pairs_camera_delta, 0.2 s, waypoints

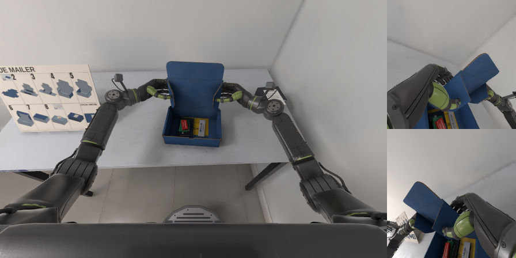R 104 -149 633, -98 8 16, 2 -82 57, 51, tips 15 15 125, 21 81 126, 4 80 125, -13 81 122, -28 82 109. L -96 -163 641, 97 22 6, -14 81 -56, 52, tips 15 -13 124, 21 -80 126, 4 -80 126, -13 -81 121, -28 -82 109. Base. Head 0 55. Camera 1419, 0 -57 -82

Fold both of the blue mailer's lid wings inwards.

R: position x=-8 y=+2 z=-1 rotation rx=+0.0 ry=+0.2 rz=+0.2 grip=-1 thumb thumb_x=+0 thumb_y=-4 thumb_z=+0 index index_x=+0 index_y=-5 index_z=+0 middle middle_x=+0 middle_y=-5 middle_z=+0 ring ring_x=+0 ring_y=-5 ring_z=+0 little little_x=+0 little_y=-4 little_z=+0 | L: position x=+8 y=+3 z=-2 rotation rx=+0.0 ry=-0.3 rz=-0.3 grip=-4 thumb thumb_x=+0 thumb_y=+2 thumb_z=+0 index index_x=+0 index_y=+5 index_z=+0 middle middle_x=+0 middle_y=+5 middle_z=+0 ring ring_x=+0 ring_y=+5 ring_z=+0 little little_x=+0 little_y=+4 little_z=+0
